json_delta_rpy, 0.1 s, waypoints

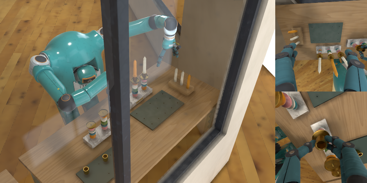R 352 33 176, 0 0 -100, 96 -27 0, 20, tips 0 -21 145, 12 17 147, -12 16 146. L 445 367 394, 0 0 -100, 0 -100 0, 126, tips 0 75 145, 12 -74 147, -12 -74 147. Base. Camera 1395 -740 1432, -55 50 -67, 67 74 1

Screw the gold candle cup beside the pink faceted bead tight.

{"right": {"position": {"x": 0.5, "y": 0.1, "z": 0.0}, "rotation": {"roll": 0.0, "pitch": 0.0, "yaw": -8.4}, "grip": 0.05, "thumb": {"thumb_x": 0.0, "thumb_y": 16.8, "thumb_z": -6.8}, "index": {"index_x": 0.0, "index_y": -12.7, "index_z": -4.6}, "middle": {"middle_x": 0.0, "middle_y": -12.0, "middle_z": -3.7}}, "left": {"position": {"x": 0.6, "y": 0.2, "z": -0.9}}, "base": {"forward": 0.0, "left": -0.2, "turn_left": 0.0}}
